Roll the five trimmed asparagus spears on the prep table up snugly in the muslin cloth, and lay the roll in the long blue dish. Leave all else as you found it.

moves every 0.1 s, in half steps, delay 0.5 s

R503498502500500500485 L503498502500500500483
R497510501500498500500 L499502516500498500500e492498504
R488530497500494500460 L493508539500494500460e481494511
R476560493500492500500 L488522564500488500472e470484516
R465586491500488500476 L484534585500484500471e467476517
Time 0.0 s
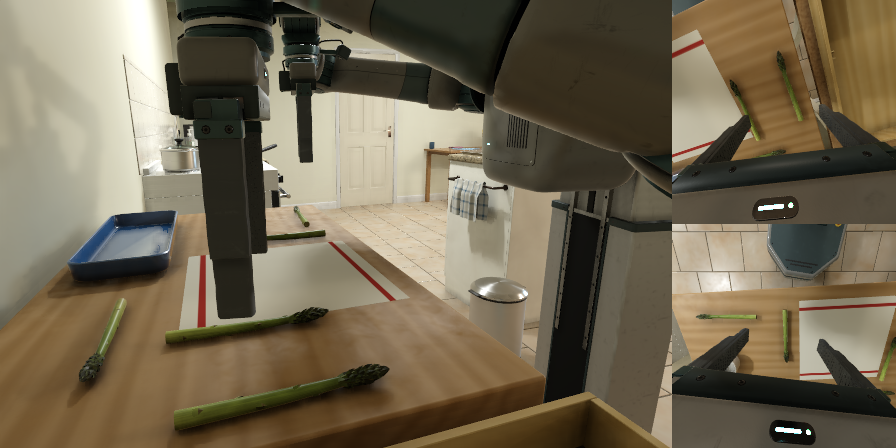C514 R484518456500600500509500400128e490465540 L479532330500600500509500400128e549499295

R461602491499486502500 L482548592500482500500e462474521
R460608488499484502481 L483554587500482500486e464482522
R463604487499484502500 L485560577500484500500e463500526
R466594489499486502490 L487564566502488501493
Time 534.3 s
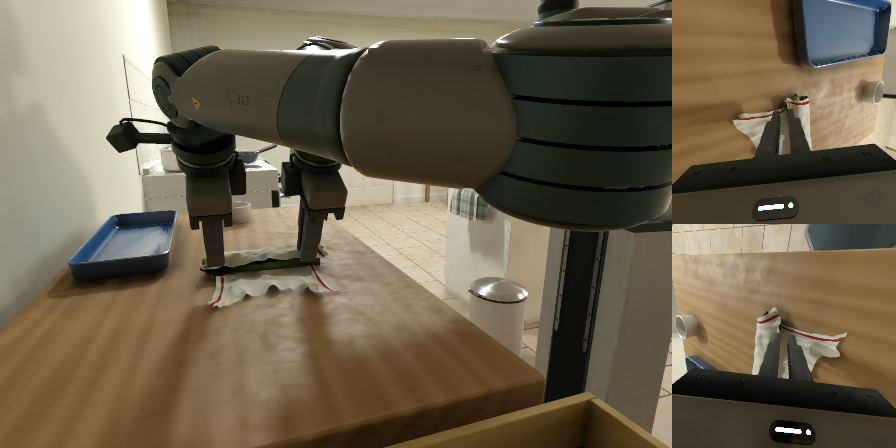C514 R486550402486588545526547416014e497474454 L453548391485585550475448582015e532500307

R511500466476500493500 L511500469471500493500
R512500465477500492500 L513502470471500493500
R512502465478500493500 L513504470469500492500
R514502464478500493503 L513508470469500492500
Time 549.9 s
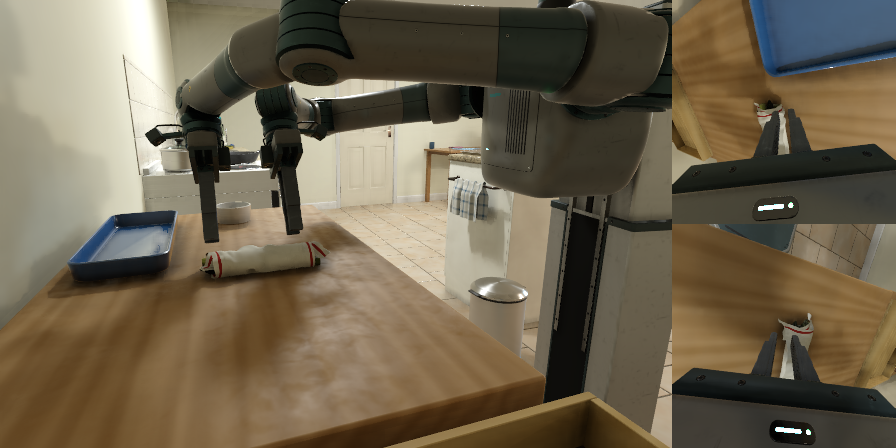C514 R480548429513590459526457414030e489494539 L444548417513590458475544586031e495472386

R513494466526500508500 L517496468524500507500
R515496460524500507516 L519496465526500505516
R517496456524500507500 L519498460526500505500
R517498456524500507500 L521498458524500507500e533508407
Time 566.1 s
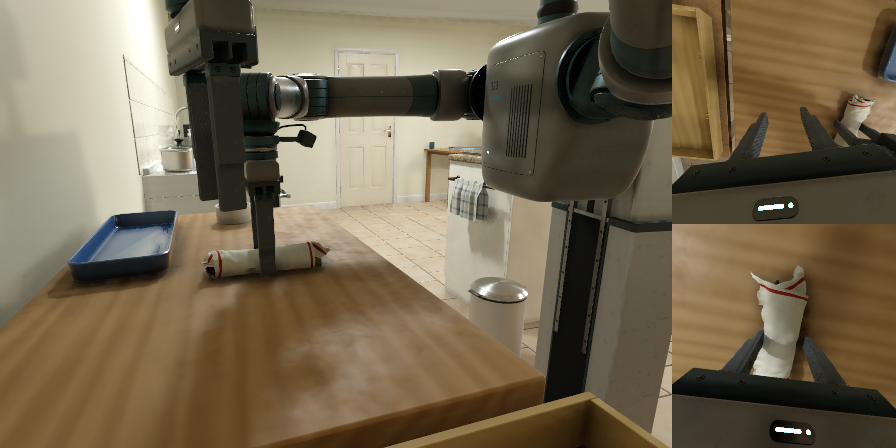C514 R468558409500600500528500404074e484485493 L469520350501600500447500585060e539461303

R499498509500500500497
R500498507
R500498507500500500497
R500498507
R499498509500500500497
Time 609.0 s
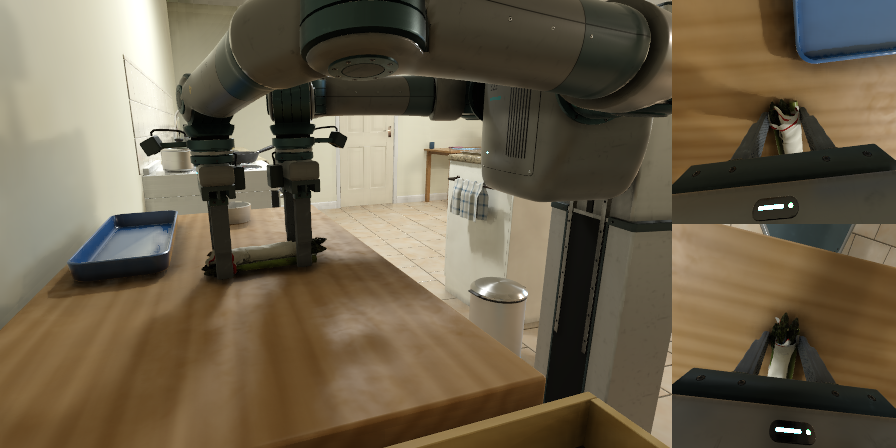C514 R482559418501600500534500406054e483483502 L452558405500600501466499594056e505477340

hold
hold
R502496501499500502512 L503496502500500500512
R502494501499500502518 L503494502500500500517
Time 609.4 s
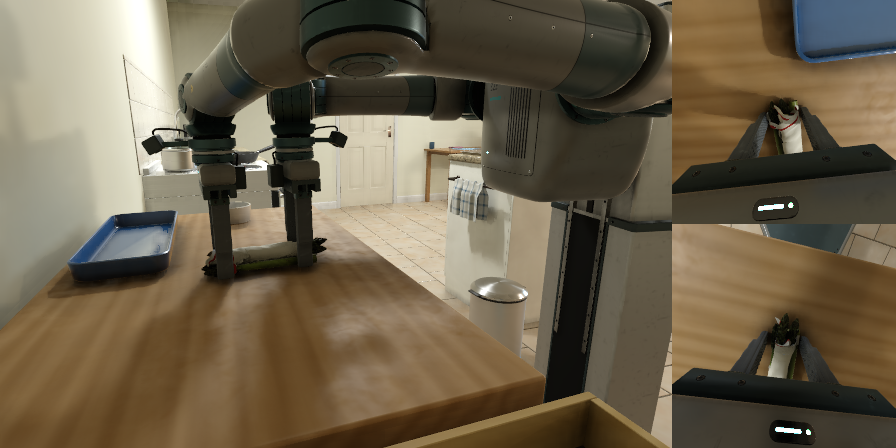C514 R482558418501600500534500406060e483483502 L452558405500600500466500594062e505476340

R503486502 L502486501
R503476502500500500506 L500476500500500500505
R508458503 L497462501
R511444502500500500506 L494448498500500500506e499472509
R517428504 L492434497
R518420505 L492428497
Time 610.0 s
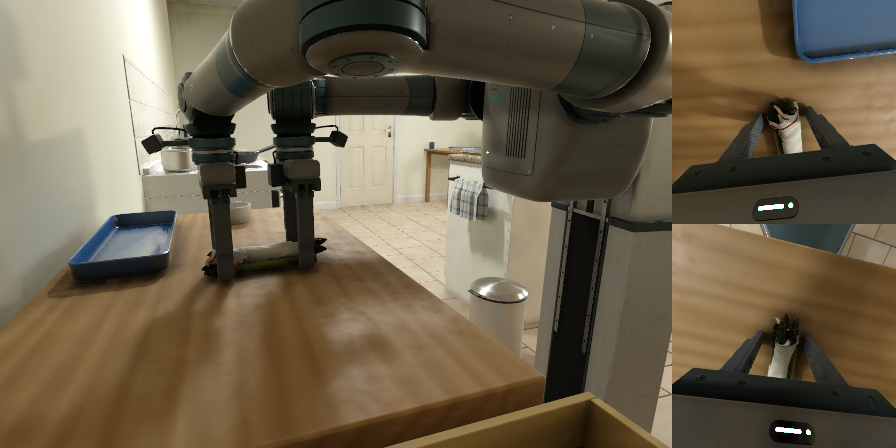C514 R482558418501600500534500406078e483483503 L452558406500600500466500594079e505476340

R517440504 L496446499
R509466504 L498470499
L500490500
hold
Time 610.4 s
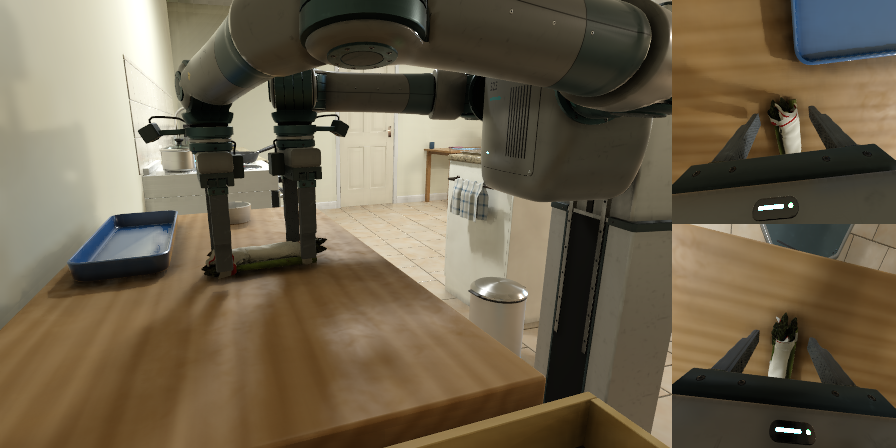C514 R483552418501600500534500406090e484479503 L451553405500600500465500594090e506473340

hold
hold
hold
hold
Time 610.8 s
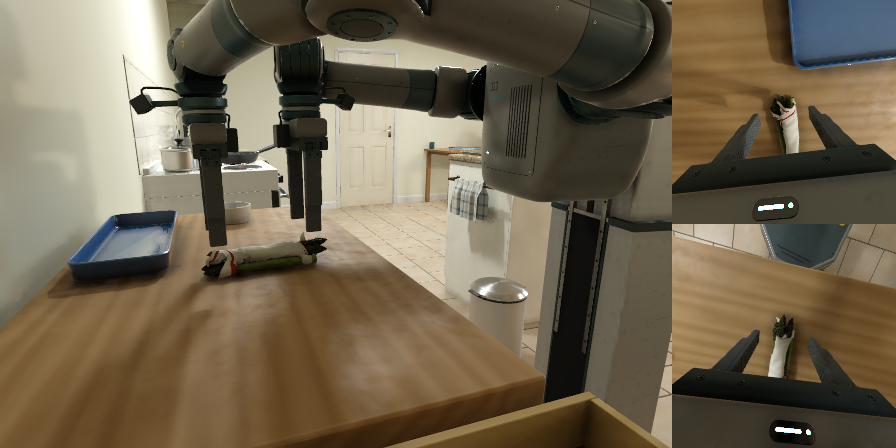C514 R485542419500600500534500406090e484473504 L450543405500600501466500594090e506468341

R503498499
hold
hold
hold
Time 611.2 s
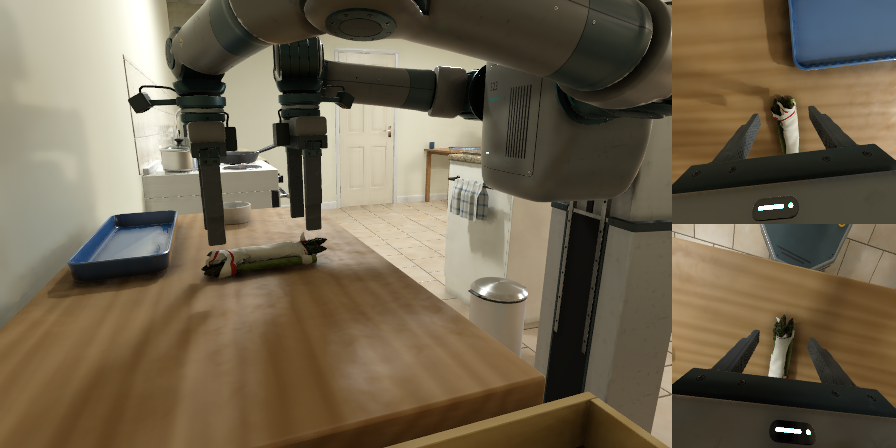C514 R485542419500600500534500406090e484473504 L450543405500600500466500594090e506468341

R502498501
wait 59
R503506502504500501487
R505514503508500503475
R508520503511500502500
R507522504512500503487e501498477
R507520504512500503500
R504518505511500505500
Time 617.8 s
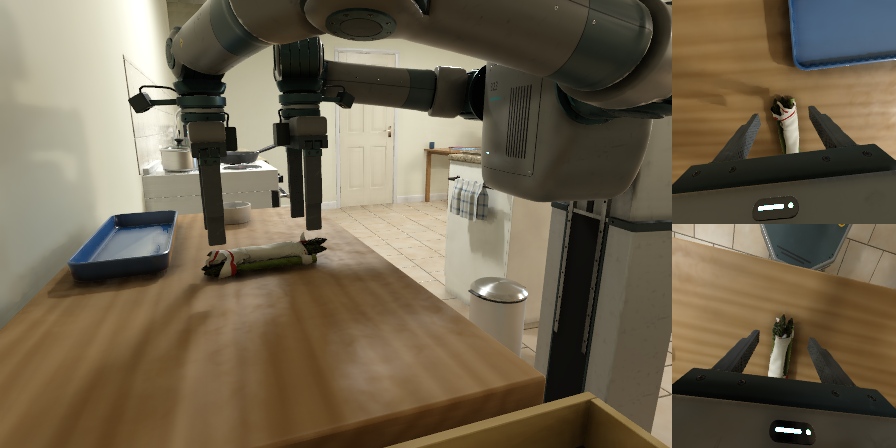C514 R485542419500600500534500406090e484473503 L450543405500600500466500594090e506468341

R505518503
R505518503506500502497
R503518502504500501500
R503516502504500501500
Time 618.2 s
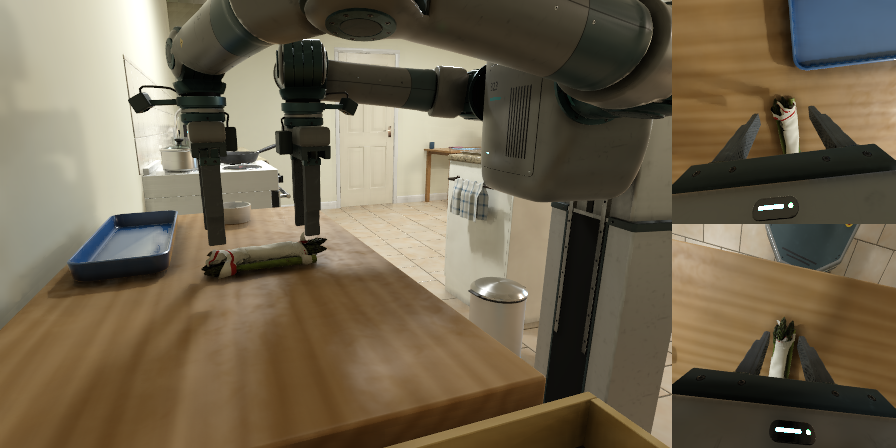C514 R486546419499600506534506406052e484473500 L450543405500600500466500594090e506468341

R503516502503500502500
R503512502503500502500
R502508501
R502502501502500501503
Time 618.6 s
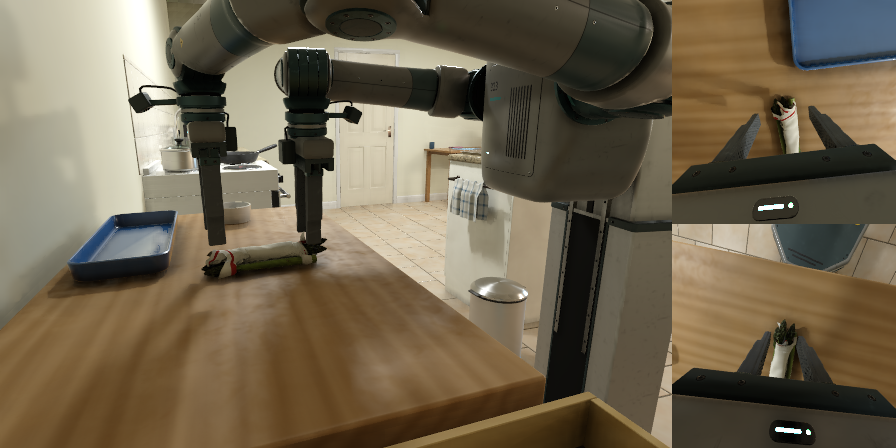C514 R486549419497599511534511407049e484473497 L450543405500600500466500594090e506468341

hold
R502498501500500500495
hold
hold
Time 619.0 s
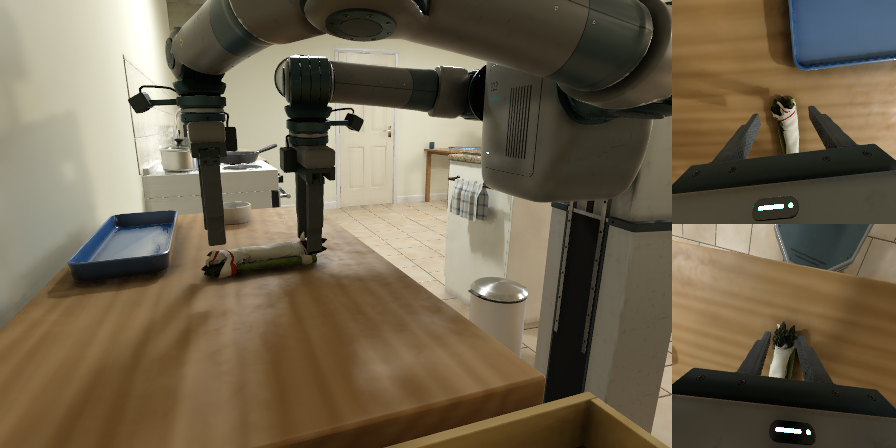C514 R487552419497599513534513407049e484474495 L450543405500600500466500594090e506468341

hold
hold
R507502504500500500493
R510504507
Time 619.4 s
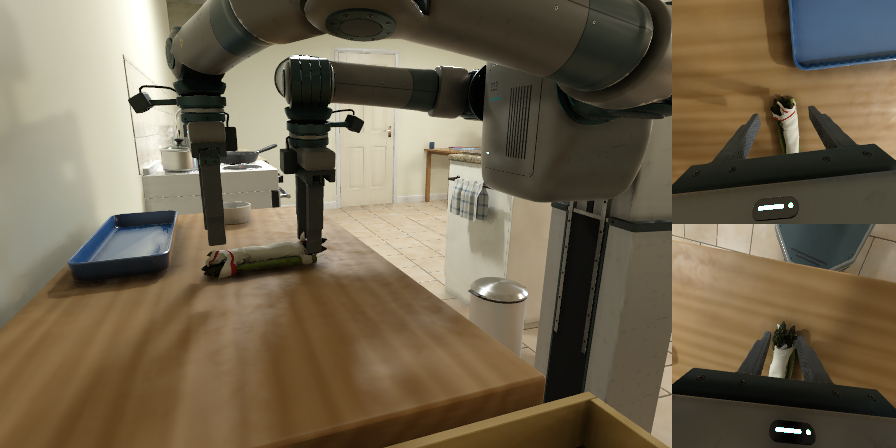C514 R486552419496599514534514407047e485475494 L450543405500600500466500594090e506468341

hold
R507502504
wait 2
R502498501500500500495
hold
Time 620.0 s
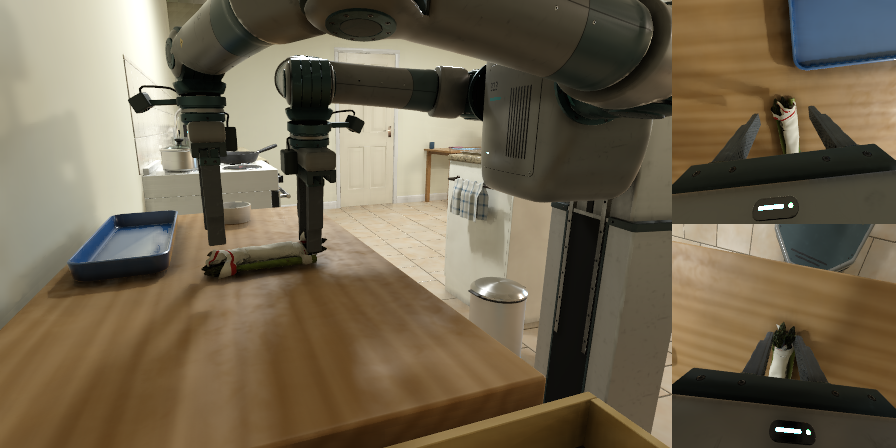C514 R487552420497599514534514407040e484475494 L450543405500600500466500594090e506468341

hold
hold
R502498501500500500495
hold
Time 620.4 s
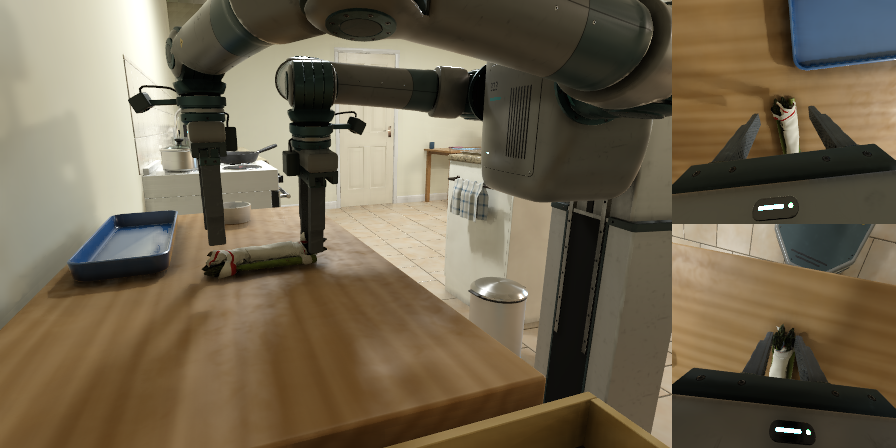C514 R488553420497599514534514407040e484475495 L450543405500600500466500594090e506468341

hold
hold
hold
hold
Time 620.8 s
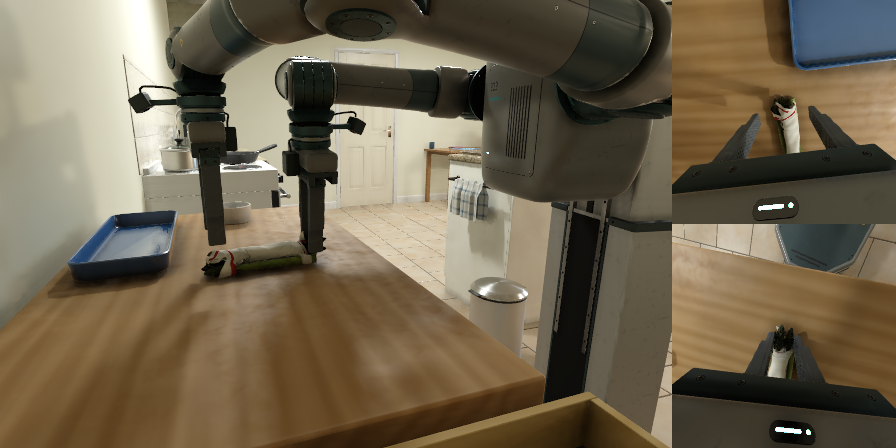C514 R487553420497599514534514407036e484475494 L450543405500600500466500594090e506468341

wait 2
R505498503
R509498504
R511498505
R511498505
R511496505
R511496505
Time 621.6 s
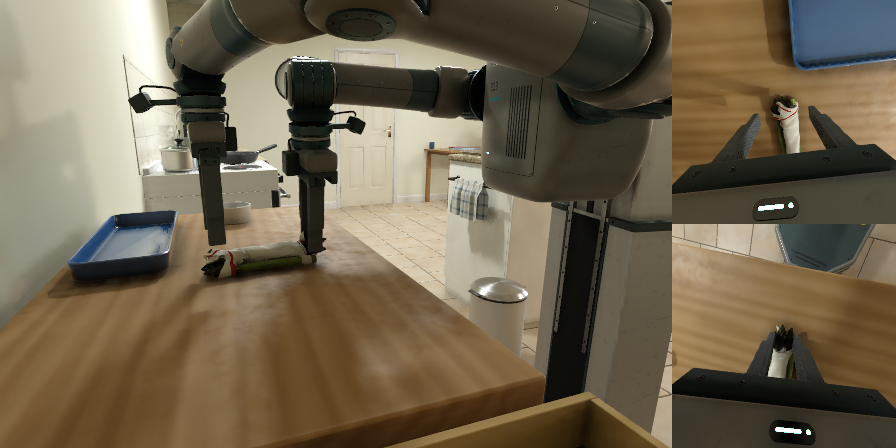C514 R487553420497599514534514407034e484475494 L450543405500600500466500594090e506468341

R513496506
R513498506
R511498505
R512498503
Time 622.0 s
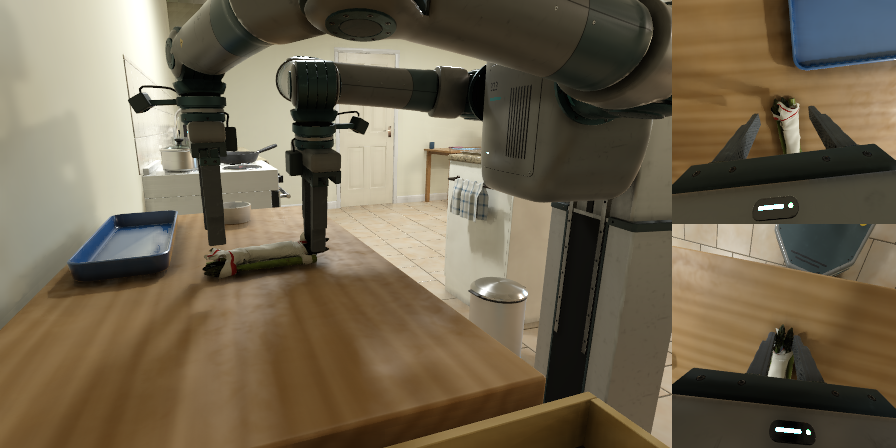C514 R489553420497599514534514407033e484475495 L450543405500600500466500594090e506468341

R512498503
R512498503
R511496505
R511496505
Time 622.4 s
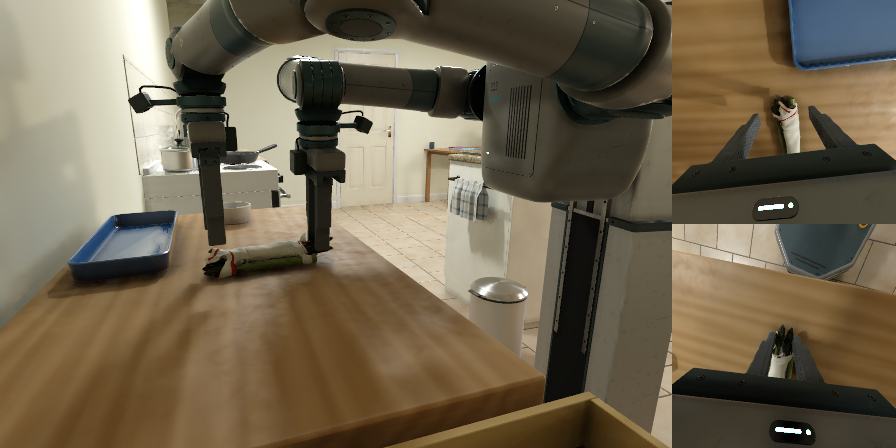C514 R491553421497599514534514407033e484475495 L450543405500600500466500594090e506468341

R513496506
R513498506
R511498505
R511498505
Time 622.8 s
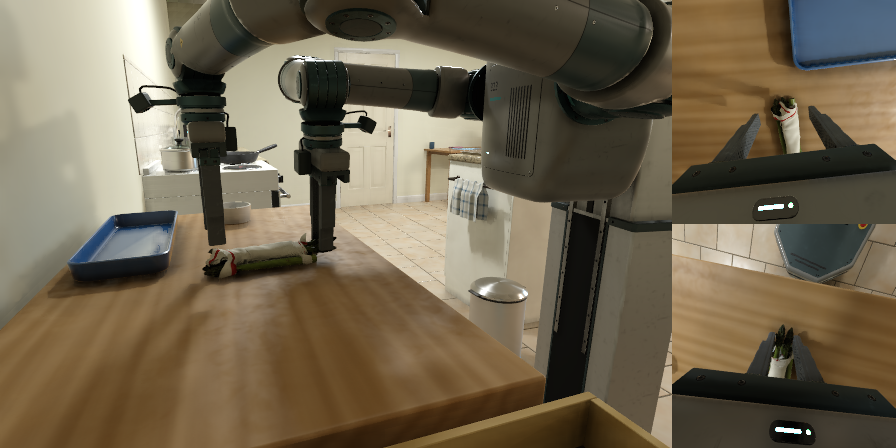C514 R492553421497599514534514407033e484475495 L450543405500600500466500594090e506468341

R509498504
R509498504
hold
R505498503
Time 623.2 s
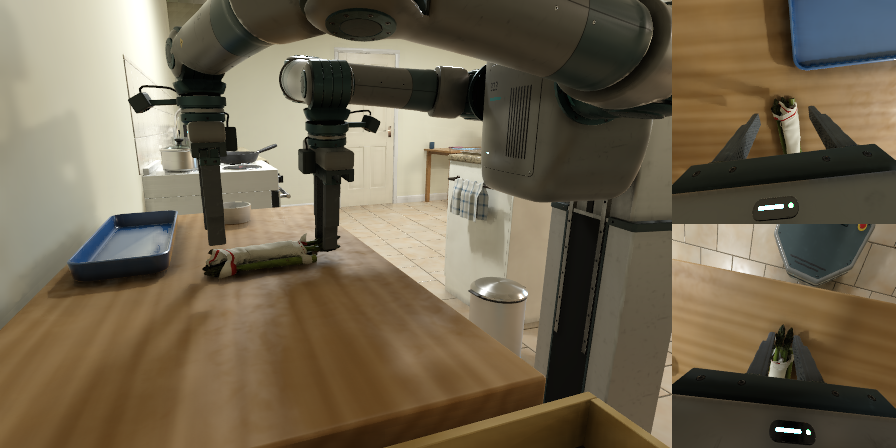C514 R494552422497599514534514407033e484474496 L450543405500600500466500594090e506468341

hold
hold
hold
hold
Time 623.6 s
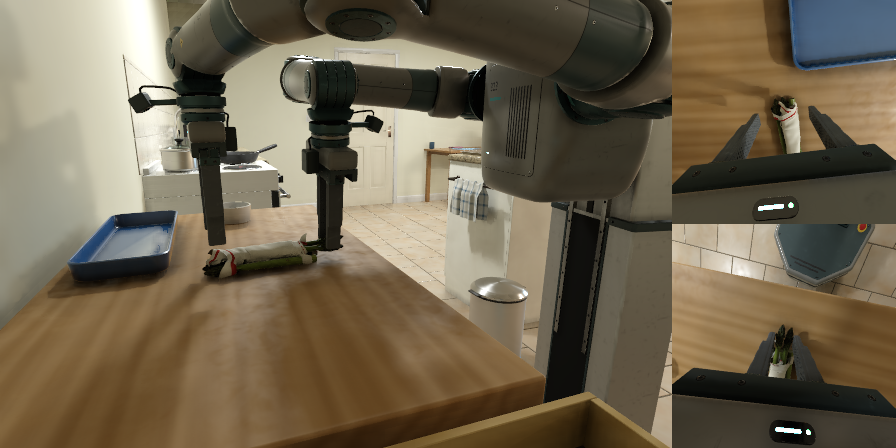C514 R495552423497599514534514407033e484474496 L450543405500600500466500594090e506468341

hold
hold
hold
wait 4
R509498504499500502495
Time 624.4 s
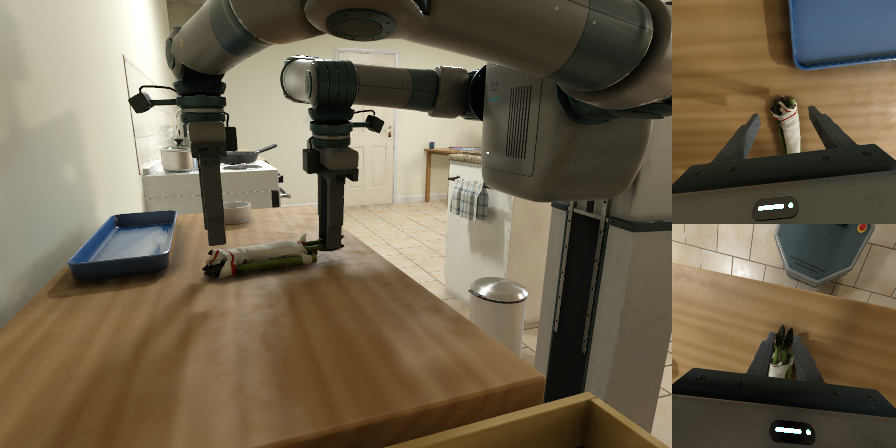C514 R496552423497599514534514407033e484474496 L450543405500600500466500594090e506468341

R517498507499500502505
R522498510
R525498509
R523496508
R524496507
R524496507
R524498507
